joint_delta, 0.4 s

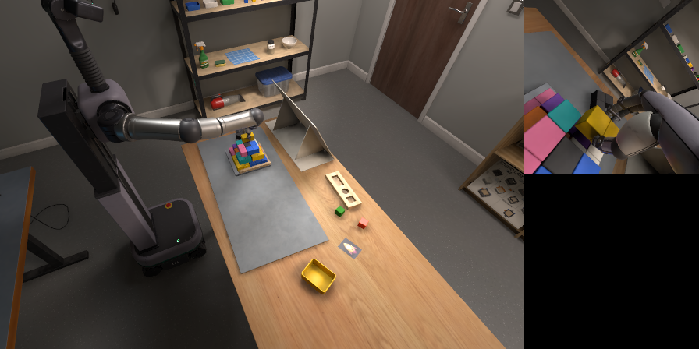R joints 93 37 68 56 -38 -66 -83, 584 -150 942, 0 0 -100, 6 100 0, 24, tips 12 21 104, 20 57 106, 6 57 105, -9 36 47. Torso joints 813. Base. Camera 248 -1102 1820, 26 60 -76, 91 -41 -1

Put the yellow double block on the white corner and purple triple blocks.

R488499497500502512491485t503526490i498486496m499486495r500500500 B500500500
